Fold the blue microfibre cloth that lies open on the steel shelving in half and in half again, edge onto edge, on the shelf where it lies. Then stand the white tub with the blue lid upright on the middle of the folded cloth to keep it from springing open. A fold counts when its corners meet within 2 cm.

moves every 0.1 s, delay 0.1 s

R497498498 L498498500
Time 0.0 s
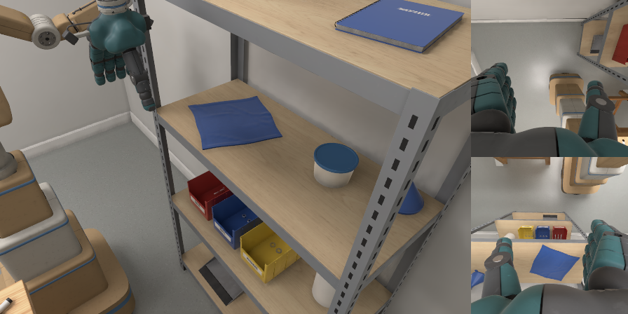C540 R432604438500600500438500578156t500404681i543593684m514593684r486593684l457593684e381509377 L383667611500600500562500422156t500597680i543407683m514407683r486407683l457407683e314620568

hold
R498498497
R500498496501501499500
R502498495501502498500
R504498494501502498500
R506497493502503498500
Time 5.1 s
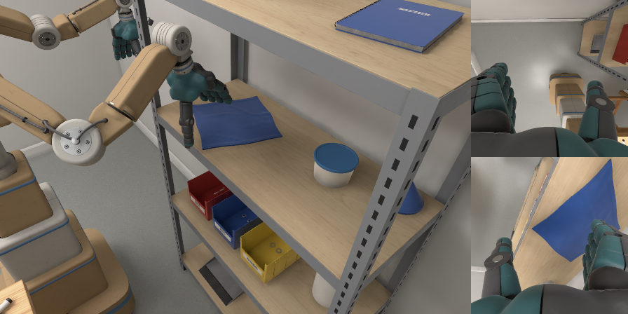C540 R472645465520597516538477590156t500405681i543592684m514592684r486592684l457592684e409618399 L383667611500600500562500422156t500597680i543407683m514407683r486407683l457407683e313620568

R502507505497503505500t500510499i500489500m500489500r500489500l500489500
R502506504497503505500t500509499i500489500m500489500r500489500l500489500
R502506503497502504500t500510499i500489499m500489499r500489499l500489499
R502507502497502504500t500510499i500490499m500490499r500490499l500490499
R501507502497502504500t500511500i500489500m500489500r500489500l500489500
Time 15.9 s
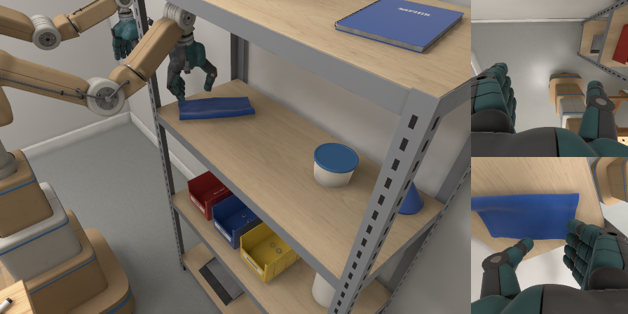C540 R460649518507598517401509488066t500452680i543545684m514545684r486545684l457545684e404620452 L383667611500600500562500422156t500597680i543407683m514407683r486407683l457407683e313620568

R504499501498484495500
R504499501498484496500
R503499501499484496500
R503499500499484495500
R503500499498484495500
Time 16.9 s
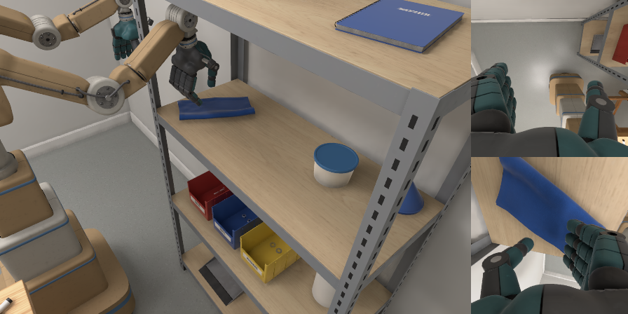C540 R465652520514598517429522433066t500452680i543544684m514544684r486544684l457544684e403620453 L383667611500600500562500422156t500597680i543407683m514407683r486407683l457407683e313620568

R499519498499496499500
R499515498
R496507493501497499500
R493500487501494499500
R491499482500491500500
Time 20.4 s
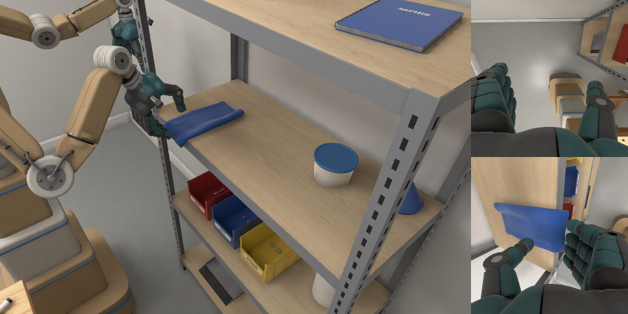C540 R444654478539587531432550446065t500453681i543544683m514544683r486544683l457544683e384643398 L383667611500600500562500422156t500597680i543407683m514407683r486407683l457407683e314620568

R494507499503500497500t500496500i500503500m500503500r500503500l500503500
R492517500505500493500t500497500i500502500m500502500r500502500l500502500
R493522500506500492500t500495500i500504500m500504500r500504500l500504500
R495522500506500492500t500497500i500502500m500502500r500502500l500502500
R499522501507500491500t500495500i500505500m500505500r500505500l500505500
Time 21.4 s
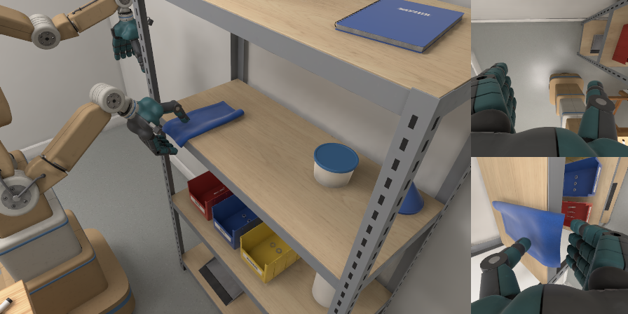C540 R446670481554573543443569455079t500446681i543551683m514551683r486551683l457551683e360655395 L383667611500600500562500422156t500597680i543407683m514407683r486407683l457407683e314620568

R506483504493500509500t500505500i500495500m500495500r500495500l500495500
R501482502491500511500t500508500i500492500m500492500r500492500l500492500
R498484499490500513500t500512500i500488500m500488500r500488500l500488500
R497486498490500513500t500512500i500488500m500488500r500488500l500488500
R495491497490500511500t500512500i500488500m500488500r500488500l500488500
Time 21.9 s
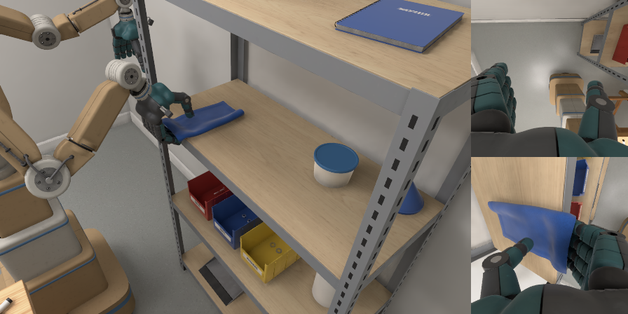C540 R449663483540586532433552447063t500454680i543543684m514543684r486543684l457543684e379648404 L383667611500600500562500422156t500597680i543407683m514407683r486407683l457407683e314620568

R492495496492500510500t500512500i500488500m500488500r500488500l500488500
R489500493495500507500t500512500i500488500m500488500r500488500l500488500
R489503491t500512500i500488500m500488500r500488500l500488500
R492503494499500501500t500512500i500489500m500489500r500489500l500489500
R496500498t500511500i500495500m500495500r500495500l500495500
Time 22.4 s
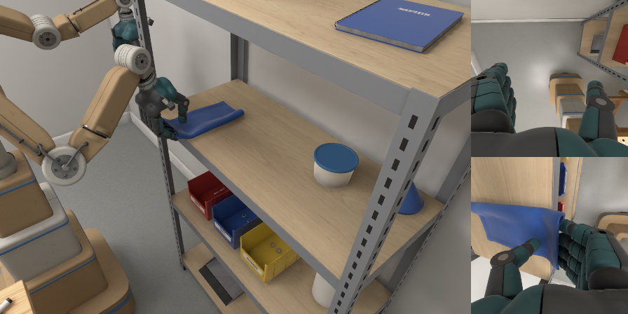C540 R446662481527594522427535442033t500468680i543526684m514526684r486526684l457526684e386645409 L383667611500600500562500422156t500597680i543407683m514407683r486407683l457407683e313620568

Rt500505500i500496500m500496500r500496500l500496500
Rt500505500i500495500m500495500r500495500l500495500
Rt500505500i500495500m500495500r500495500l500495500
Rt500505500i500495500m500495500r500495500l500495500
Rt500505500i500495500m500495500r500495500l500495500
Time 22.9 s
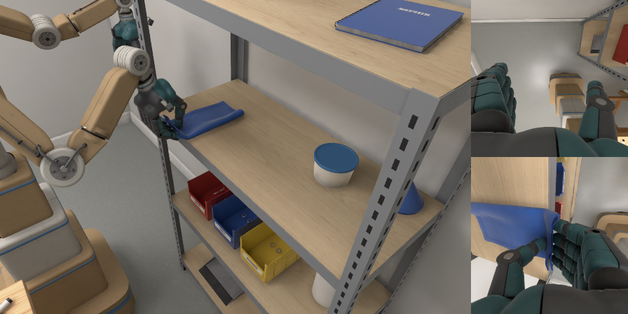C540 R445663480527594521426534442010t500479680i543516684m514516684r486516684l457516684e386645409 L383667611500600500562500422156t500597680i543407683m514407683r486407683l457407683e314620568

Rt500505500i500495500m500495500r500495500l500495500
Rt500505500i500495500m500495500r500495500l500495500
Rt500506500i500495500m500495500r500495500l500495500
Rt500502500i500494500m500494500r500494500l500494500
Ri500493499m500493499r500493499l500493499
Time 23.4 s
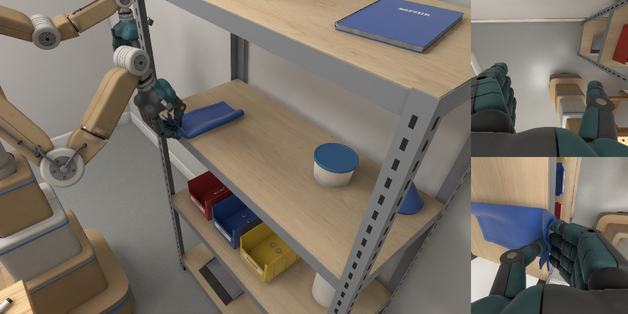C540 R444663480527594521426534442001t500483681i543510684m514510684r486510684l457510684e386645409 L383667611500600500562500422156t500597680i543407683m514407683r486407683l457407683e313620568

Rt500512495i500494497m500494497r500494497l500494497
Rt500522490i500491495m500491495r500491495l500491495
Rt500529486i500489494m500489494r500489494l500489494
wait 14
R504489504500500503500
R511481508501499507500
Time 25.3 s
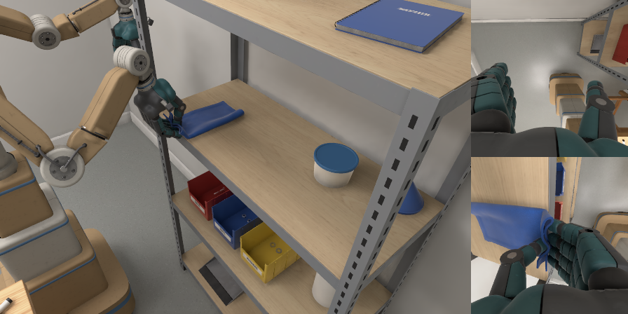C540 R444663480527594521426534442000t500483681i543507684m514507684r486507684l457507684e386645409 L383667611500600500562500422156t500597680i543407683m514407683r486407683l457407683e313620568

R518476512501499510500
R522475514501499511500
R523473515501498510500
R523474516501499509500
R524481517499500503500
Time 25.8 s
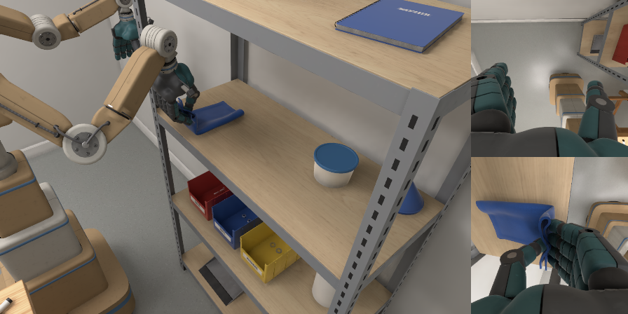C540 R455652487509597523423521440000t500484681i543507684m514507684r486507684l457507684e403630416 L383667611500600500562500422156t500597680i543407683m514407683r486407683l457407683e314620568

R525490520496500499500
R526497522493500500500
R528500524492500502500
R528505523492500501500
R526509521492500500500
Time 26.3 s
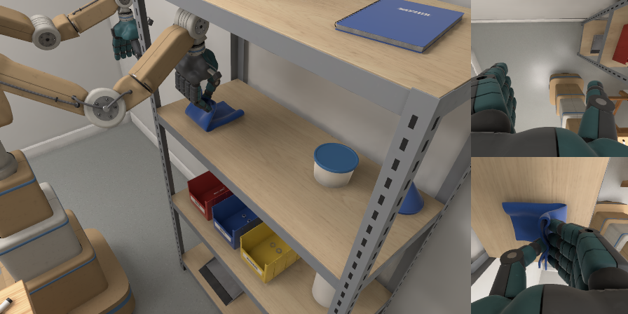C540 R468647496503599516422512439000t500484681i543507684m514507684r486507684l457507684e411616438 L383667611500600500562500422156t500597680i543407683m514407683r486407683l457407683e313620568

R521513518493501499500
R517515515494501498500
R510515510495500498500
R504511506
R500505502499500497500
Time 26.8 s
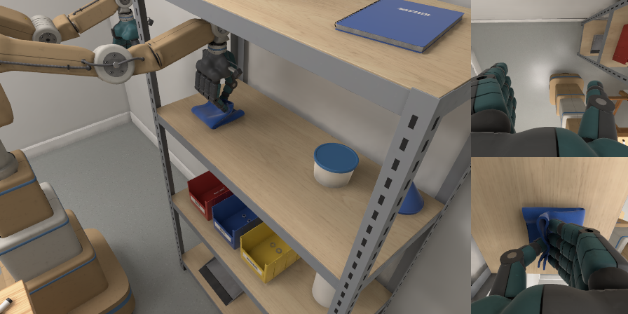C540 R482655507499600502422501438000t500484681i543507684m514507684r486507684l457507684e413597458 L383667611500600500562500422156t500597680i543407683m514407683r486407683l457407683e313621568

hold
hold
hold
hold
hold
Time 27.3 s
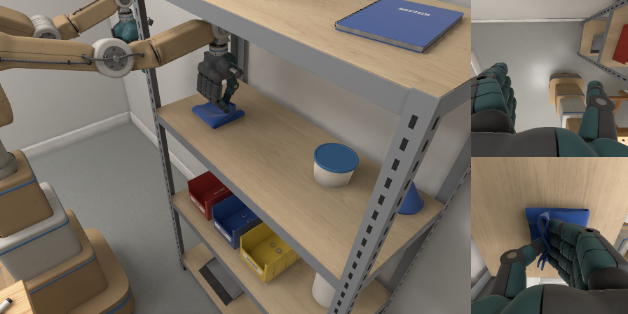C540 R484657508501600501422502438000t500484681i543507684m514507684r486507684l457507684e413596460 L383667611500600500562500422156t500597680i543407683m514407683r486407683l457407683e313621568

hold
R495498497500500500500
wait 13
Rt500522489i500493496m500493496r500493496l500493496
Rt500507495i500503498m500503498r500503498l500503498
Rt500494499i500513500m500513500r500513500l500513500
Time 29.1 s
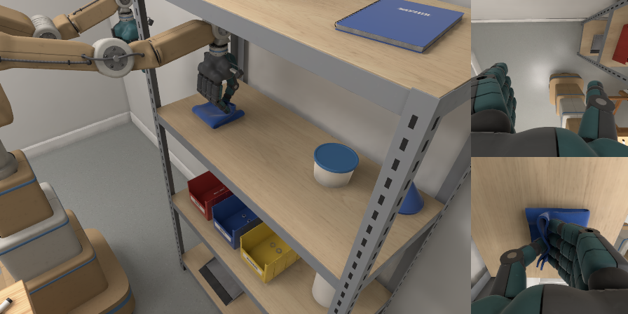C540 R484657508501600501422502438000t500484681i543508684m514508684r486508684l457508684e413596460 L383667611500600500562500422156t500597680i543407683m514407683r486407683l457407683e313621568

Rt500489500i500514500m500514500r500514500l500514500
Rt500487501m500513501r500513501
Rt500492501m500506500r500506500
Rt500497500m500502500r500502500
Rt500498500i500501500m500501500r500501500l500501500
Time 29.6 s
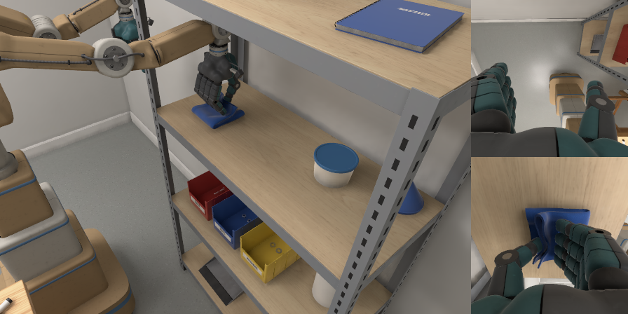C540 R484657508501600501422502438022t500475680i543523683m514523683r486523683l457523683e413596460 L383667611500600500562500422156t500597680i543407683m514407683r486407683l457407683e313621568

R497497500501500499500t500493500i500506500m500506500r500506500l500506500
R501497503503500498500t500499500i500501500m500501500r500501500l500501500
R505494506503500496500t500494500i500505500m500505500r500505500l500505500
R507490507503500495500t500499500i500501500m500501500r500501500l500501500
R503485505506500496500t500493500i500506500m500506500r500506500l500506500
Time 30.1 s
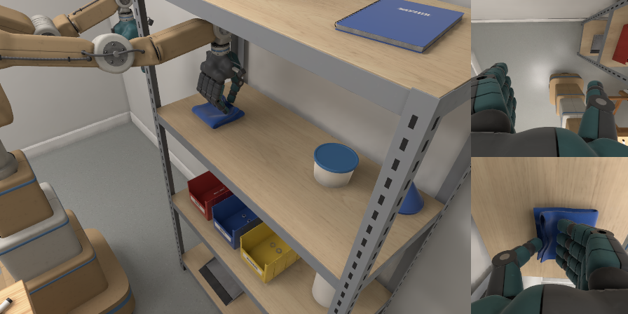C540 R487656511505600504422507438031t500470680i543527684m514527684r486527684l457527684e413593461 L383667611500600500562500422156t500597680i543407683m514407683r486407683l457407683e313621568

R499480499509500499500t500498500i500501500m500501500r500501500l500501500
R497478495511500502500t500494500i500506500m500506500r500506500l500506500
R497477495513499504500t500490500i500510500m500510500r500510500l500510500
R496484496509499504500t500485500i500515500m500515500r500515500l500515500
Rt500484500i500514500m500514500r500514500l500514500
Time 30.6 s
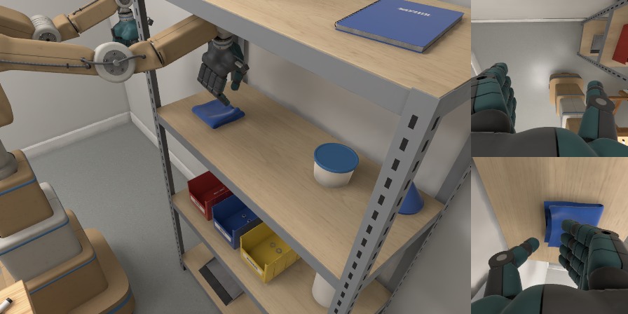C540 R489647512503598522422516440048t500462681i543536684m514536684r486536684l457536684e416596453 L383667611500600500562500422156t500597680i543407683m514407683r486407683l457407683e313621568

R495497500501500500500
Ri500505500m500505500r500505500l500505500
hold
hold
hold
